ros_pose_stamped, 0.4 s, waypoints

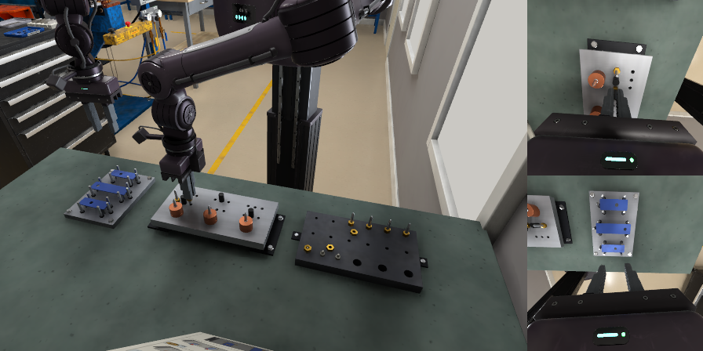R 403 -284 183, 0 0 -100, 34 -94 0, 34. L 411 -34 79, 0 0 -100, -97 -23 0, 5. Base. Camera 824 395 571, -69 -38 -61, -49 87 0
right_pose: {position: {x: 0.4028, y: -0.2838, z: 0.1829}, orientation: {x: -0.985, y: -0.172, z: 0.001, w: 0.001}}
right_gripper: {position: 0.0343}
left_pose: {position: {x: 0.4111, y: -0.0338, z: 0.0789}, orientation: {x: -0.785, y: 0.619, z: -0.002, w: 0.001}}
left_gripper: {position: 0.0046}
base: {forward: 0.0000, left: 0.0000, turn_left: 0.000}

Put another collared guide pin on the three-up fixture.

right_pose: {position: {x: 0.4030, y: -0.2839, z: 0.1828}, orientation: {x: -0.985, y: -0.172, z: 0.001, w: 0.000}}
left_pose: {position: {x: 0.4111, y: -0.0321, z: 0.0773}, orientation: {x: -0.785, y: 0.619, z: -0.002, w: 0.001}}
left_gripper: {position: 0.0000}
base: {forward: -0.0001, left: 0.0001, turn_left: 0.000}
